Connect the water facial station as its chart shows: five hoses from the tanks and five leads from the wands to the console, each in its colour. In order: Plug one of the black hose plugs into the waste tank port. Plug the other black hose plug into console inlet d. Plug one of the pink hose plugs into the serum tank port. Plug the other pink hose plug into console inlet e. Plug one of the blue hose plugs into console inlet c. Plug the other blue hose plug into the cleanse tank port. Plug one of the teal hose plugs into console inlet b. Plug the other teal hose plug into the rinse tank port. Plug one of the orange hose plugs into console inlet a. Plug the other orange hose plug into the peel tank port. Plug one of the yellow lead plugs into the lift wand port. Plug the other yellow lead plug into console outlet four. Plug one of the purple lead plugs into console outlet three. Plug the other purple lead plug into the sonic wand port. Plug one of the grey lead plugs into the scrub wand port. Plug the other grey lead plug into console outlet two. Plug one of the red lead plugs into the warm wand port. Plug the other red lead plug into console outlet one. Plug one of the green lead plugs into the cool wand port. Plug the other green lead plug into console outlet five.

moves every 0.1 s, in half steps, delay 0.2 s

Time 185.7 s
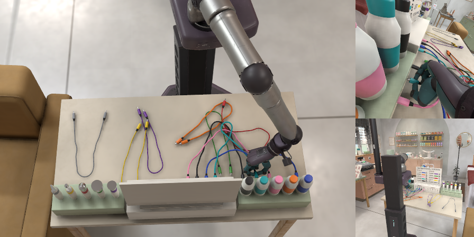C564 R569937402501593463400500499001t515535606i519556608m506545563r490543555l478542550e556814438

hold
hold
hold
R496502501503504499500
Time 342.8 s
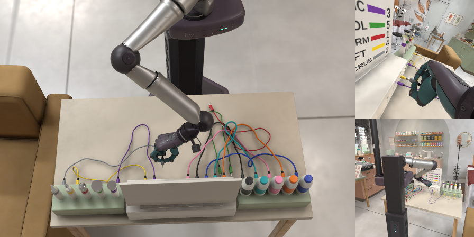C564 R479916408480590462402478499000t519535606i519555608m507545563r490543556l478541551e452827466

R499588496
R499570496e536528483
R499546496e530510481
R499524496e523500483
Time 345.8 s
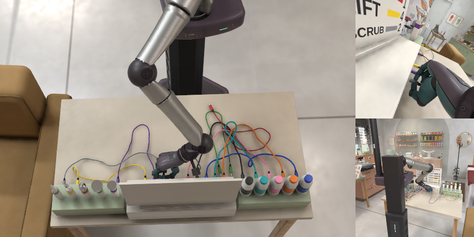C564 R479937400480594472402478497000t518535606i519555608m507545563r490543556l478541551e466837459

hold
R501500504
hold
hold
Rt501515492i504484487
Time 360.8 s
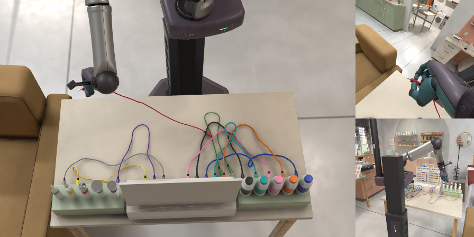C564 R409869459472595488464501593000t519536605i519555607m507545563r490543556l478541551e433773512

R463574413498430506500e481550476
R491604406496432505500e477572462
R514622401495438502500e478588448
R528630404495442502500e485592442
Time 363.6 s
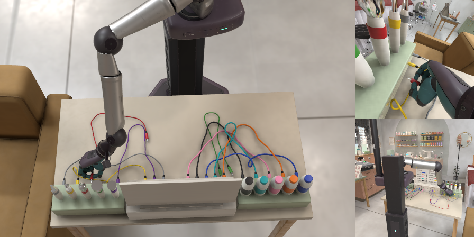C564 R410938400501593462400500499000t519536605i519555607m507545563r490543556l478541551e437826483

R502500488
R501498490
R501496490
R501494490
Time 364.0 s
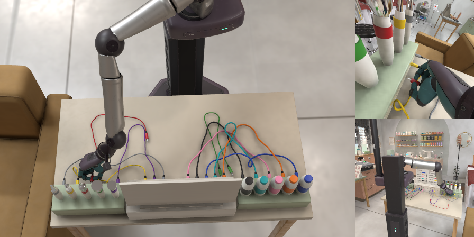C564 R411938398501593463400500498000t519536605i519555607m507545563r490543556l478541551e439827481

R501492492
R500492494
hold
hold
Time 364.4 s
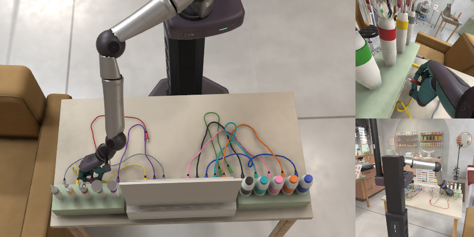C564 R410938397501593463400500498000t518536605i519556607m507545563r490543556l478541551e439827480

hold
hold
R501496503
R503496510
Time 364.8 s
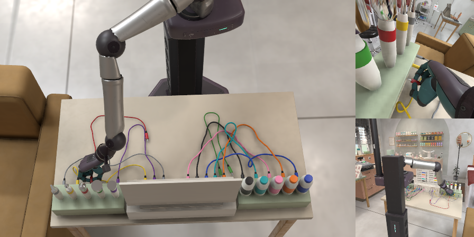C564 R410938397501593463400500498000t517536605i519556607m507545563r490543556l478541551e439827480

R503496516
R502496520
hold
hold
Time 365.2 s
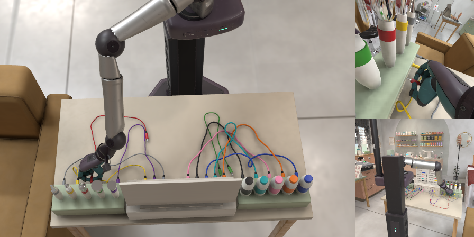C564 R411938397501593463400500497000t518536605i519556607m507545563r490543556l478541551e439827480

hold
R501498503
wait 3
R503500499500502500500
R501504496
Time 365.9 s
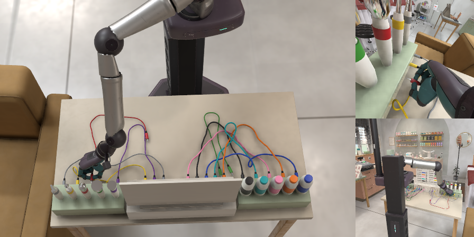C564 R410937399501593463400500498000t518536605i519556607m507545563r490543556l478541551e438826481

R503504492498502499500
R501500492
R501498490
R501496490
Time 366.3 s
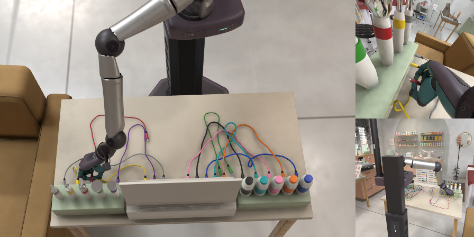C564 R410938398501593463400500498000t518536605i519556607m507545563r490543556l478541551e439827481

R501496492
R501492492
hold
Ri503484489
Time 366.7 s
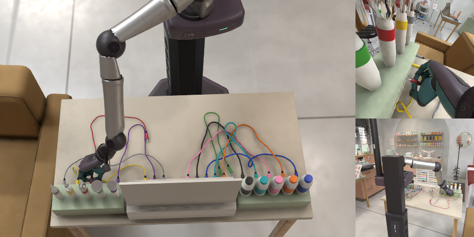C564 R410938397501593463400501499000t517536605i519556607m507545563r490543556l478541551e439827480

hold
hold
R502496501
R501496509
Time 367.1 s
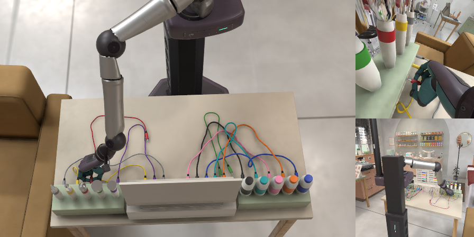C564 R410938397501593463400501499000t516536605i519556607m507545563r490543556l478541551e440827480

R501496515
R500496517
R501498515
hold
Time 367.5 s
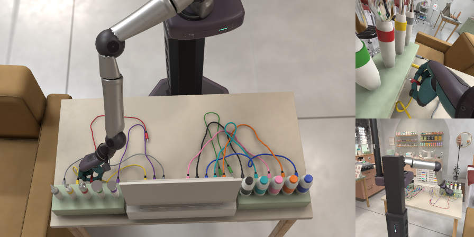C564 R410938397501593463400501499000t518535605i519555607m507545563r490543556l478541551e439827480

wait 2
R501496503
hold
R502498501
R501502498500502500500
R501504496
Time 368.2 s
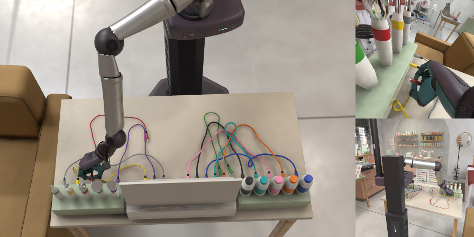C564 R410937399501593463400501499000t518535605i519555607m507545563r490543556l478541551e438826481

R502502494
R503500492
R501498490
R501496490
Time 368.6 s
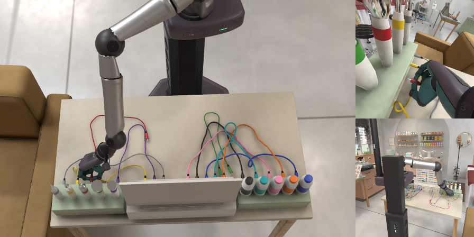C564 R410938398501593463400501499000t518535605i519555607m507545563r490543556l478541551e439827480

R501494490
R503492492
hold
hold
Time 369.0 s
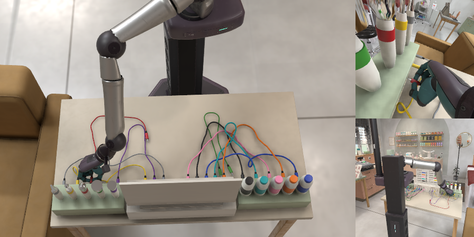C564 R410938396501593463400501500000t518536605i519556607m507545563r490543556l478541551e440827479

hold
hold
R502494494
R503494492
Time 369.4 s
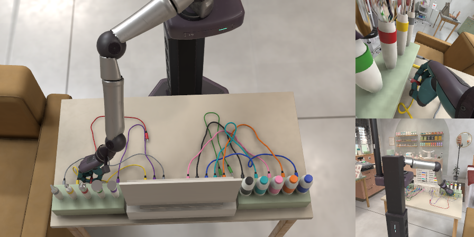C564 R410938396501593463400501500000t518535605i519556607m507545563r490543556l478541551e440827479

R502494488
R502494488
R503494486
R505494485
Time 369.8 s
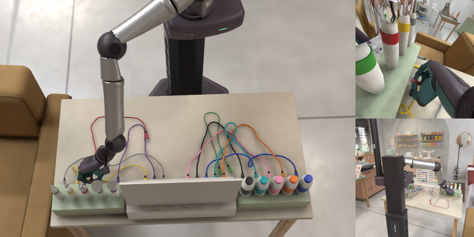C564 R410938395501593463400501500000t517536605i519556607m507545563r490543556l478541551e441828478

R506494483
R506494483
R507494481
R506494483
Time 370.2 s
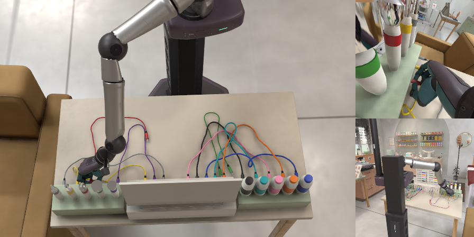C564 R410937394501593463400501500000t517536605i519556607m507545563r490543556l478541551e441828477

Rt505516492
hold
R505496491
R505496498
R505496504t503516491e494504506
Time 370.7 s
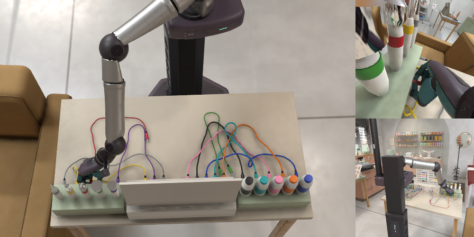C564 R410937393501593463400501500000t516536605i519556608m507545563r490543556l478541551e442828477

R504496508
hold
hold
hold
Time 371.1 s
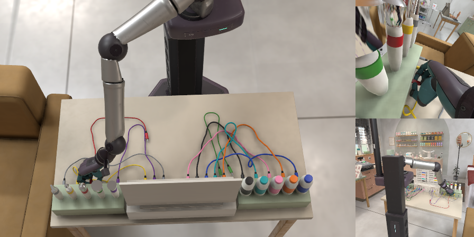C564 R410937393501593463400501500000t517536606i519556608m507545563r490543556l478541551e441828478

R501496503
hold
hold
hold
R501498503
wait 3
Rt502515491i503484490
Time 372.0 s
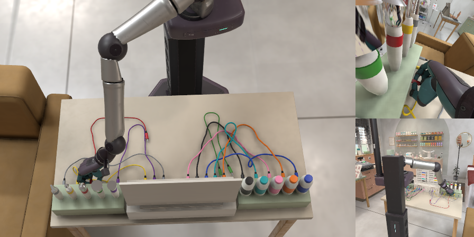C564 R410937393501593463400501500000t517536606i519556608m507545563r490543556l478541551e441829478

Rt501508496i501492496
Rt500499500i500499500
Rt500498500i500502500
Rt500496500i500504499
Rt500492501i499510499m500499503r500498502l500499502
Rt500491502i499510500m500500506r500499504l500499503
Rt500497500i499506500m500500506r500497504l501497504
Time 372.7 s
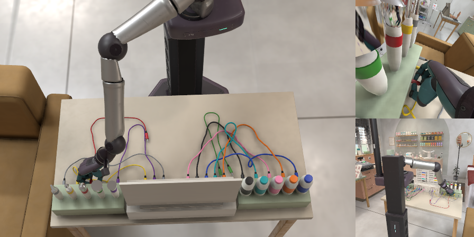C564 R410937393501593463400501500004t517533606i519558608m507545563r490543556l478541551e441829478

Ri499501500m499500506r500499506l501499505
R502486505i500499500m499499505r500500504
R503468510t500501500r500500503l500500503
R503450527m500500502r500500502
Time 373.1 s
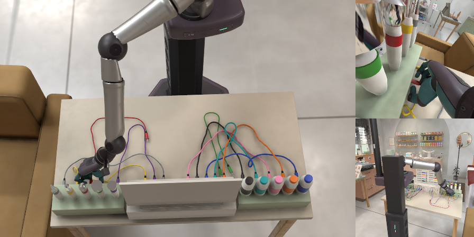C564 R410937393501593463400501500014t517526607i517567608m506544570r490540561l479539556e441829478

R506440549r500500502l500500502
R524440576500498500500r500500502
R554448600500494500500
R584462615500490500500e458444572
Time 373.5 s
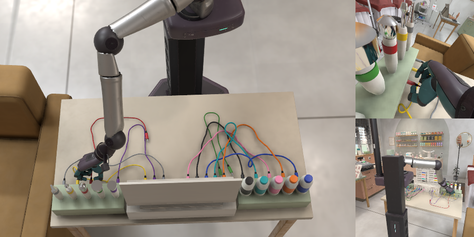C564 R410931397501593463400501500013t517527607i518567608m506543574r490541565l479539559e437821481

R602474619500488500500
R611488618500488500500
R614502617500486500500e480498550
R614518617500486500500e481520546
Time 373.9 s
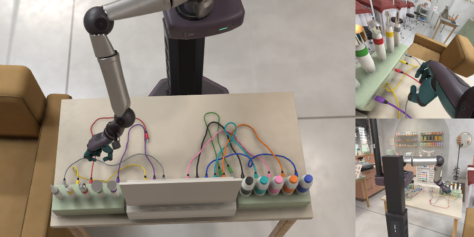C564 R422924415502593463400500495013t517528607i518567608m506543574r490541566l479539560e430811493

R611530618500488500500e485540541
R607538612499488497500
R601542604499488497500
R584538585
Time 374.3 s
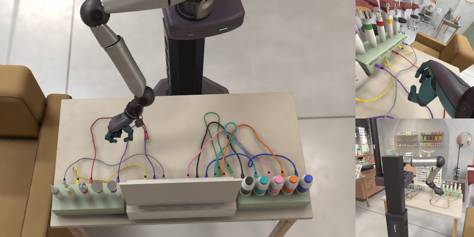C564 R441925435504593463401500488013t517528607i518567608m506543574r490541566l479539560e427812501

R562530564500494500500
R539520539500496500500e501534509
R519510519
hold
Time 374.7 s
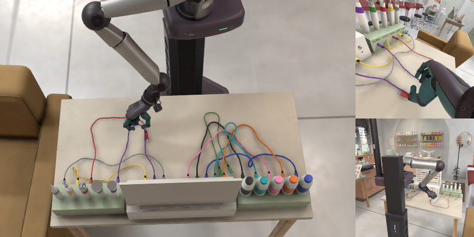C564 R456932450507593463402500482013t517528607i518567608m506543574r490541566l479539560e427821504

hold
hold
R514514490
R526532480
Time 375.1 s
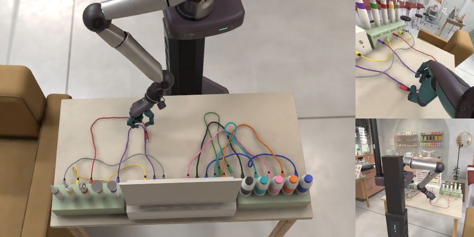C564 R458933453508593463402500481013t517528607i518567608m506543574r490541566l479539560e427823505

R533548473
R532556475
R530548487
R530534498
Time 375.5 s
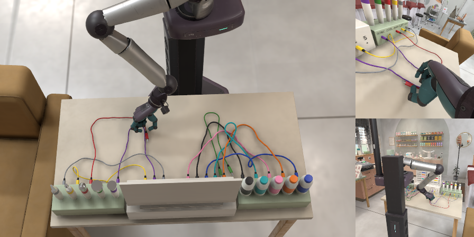C564 R462939449508593463402501481013t517528607i518567608m506543574r490541566l479539560e429828501

R524522504e512532496
R518516504
hold
hold
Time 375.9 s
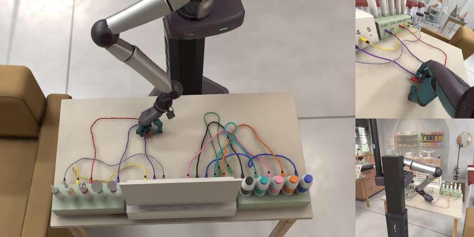C564 R466945448508593463402501481013t517528607i518567608m506543574r490541566l479539560e432836498

hold
Rt500505500i500495500
hold
Ri500495500
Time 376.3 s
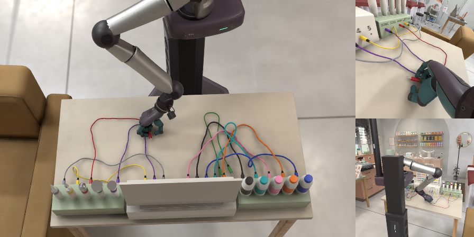C564 R467946448507593463402500481013t517528607i517567608m506544574r490541566l479539560e432837498

Ri500495500
Ri500495500
Rt501501500i501495500
Rt501503500i501495500
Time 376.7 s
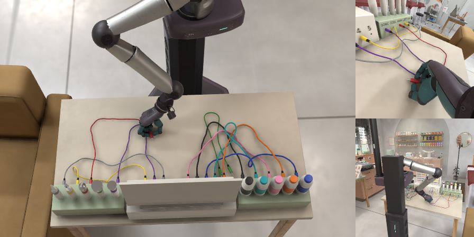C564 R467946448507593463402500481005t517533607i518562608m506543574r490541566l479539560e432837498

Rt500503500i501495500
Rt500499499i500499499
R502500501t500506496i501493496m500500499r500500499l500500499
Rt501513493i502487492m500500497r500500497l501500497
